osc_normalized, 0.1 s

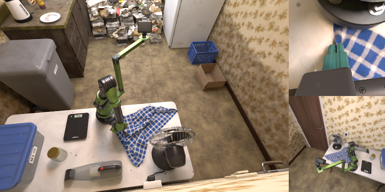R 129 -42 770, -49 0 -87, -15 98 8, 2. Camera 534 -223 1819, -32 44 -84, 78 62 3

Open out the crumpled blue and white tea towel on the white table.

[0.001, -0.026, 0.029, 0.000, 0.000, 0.000, 0.98]
